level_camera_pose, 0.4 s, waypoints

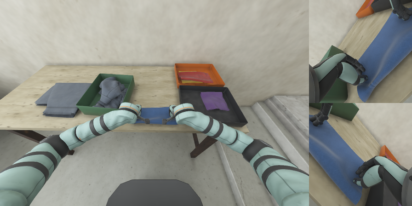R 98 508 323, 0 100 2, -7 -2 100, 10, tips 13 28 104, 18 51 105, 4 51 105. L -92 508 326, -5 100 2, -7 2 -100, 10, tips 12 -28 104, 17 -50 105, 3 -50 105. Base. Head 0 40. Camera 1322, 0 77 64, 100 0 0
R525627331500600502493498600010t500500500i500500500m500500500 L477627331495600502493502400010t500500500i500500500m500500500 B500500500 E500500

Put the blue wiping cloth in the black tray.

R525627324500600502493498600013t500497501i500499500m500501500 L477627324495600502493502400013t501503501i500499500m500499500
